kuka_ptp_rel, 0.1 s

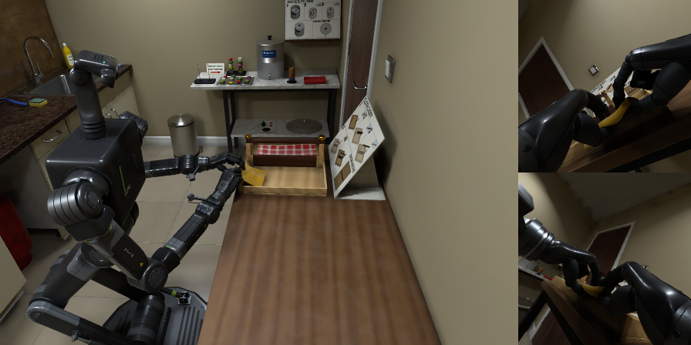R joints 21 -4 -58 86 16 6 1, 389 276 52, 43 82 -38, 25 29 92, 0, tips 16 42 123, 23 57 125, 6 57 125, -10 43 56, -22 41 51. L joints -30 23 15 130 -4 -6 32, 400 333 47, 82 -1 -57, -57 0 -82, 15, tips 15 -33 124, 23 -65 125, 7 -61 125, -10 -41 66, -21 -39 60. Torso joints 251. Base. Camera 519 -928 833, -3 84 -54, 100 0 -4

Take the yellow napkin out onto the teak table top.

R: GRIP(0.0)
L: PTP_REL {A1 0.39, A2 -0.87, A3 0.20, A4 -0.22, A5 -0.48, A6 -0.43, A7 -0.34}
L: GRIP(26.5)
L: SET_thumb({thumb_x 0.1, thumb_y 1.1, thumb_z -0.1})
